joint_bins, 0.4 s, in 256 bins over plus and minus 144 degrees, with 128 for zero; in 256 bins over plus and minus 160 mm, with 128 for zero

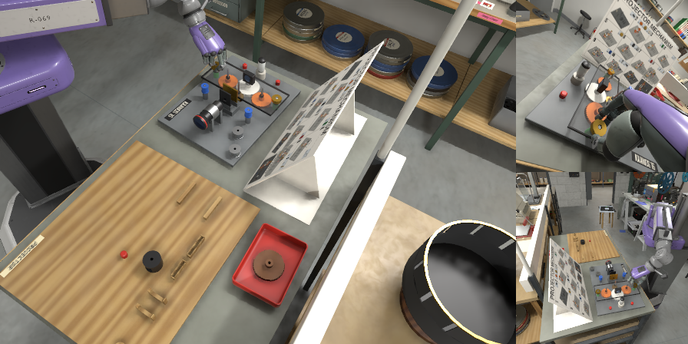R joints -80 86 78 -35 -75 76, 249 587 63, -1 1 -100, 98 18 -1, 21, tips 14 30 121, 24 66 122, 6 65 122, -8 28 67, -17 30 58. Torso joints 662. Base. Camera 1033 111 842, -42 37 -83, 59 80 6

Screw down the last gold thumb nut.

127 128 169 129 113 147 59 126 112 134 129 137 130 128 136 130 128 128 130 128 128 128 128 128 128 128
